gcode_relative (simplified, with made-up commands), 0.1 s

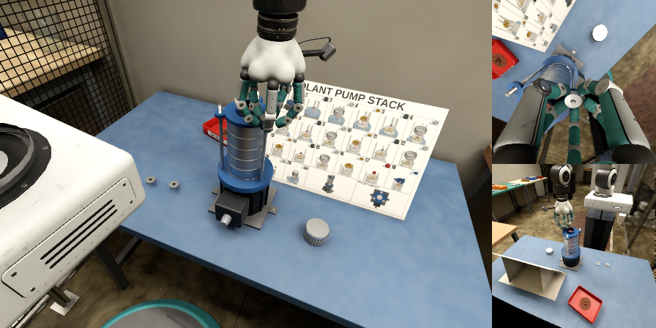R 435 -142 308, 0 0 -100, -99 16 0, 31, tips 0 -24 146, 23 -9 146, 15 19 146, -13 19 146, -20 -3 145. Base. Camera 34 -304 584, 66 33 -68, 48 -88 3

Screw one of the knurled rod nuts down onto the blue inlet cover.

G91 G1 X0.1 Y0.2 Z6.4 A0.2 B0.0 C0.5 S33.3
M100 (middle) 0.7 1.0 -0.1
M100 (ring) -0.1 1.1 0.0
M100 (little) -3.0 -1.8 0.2
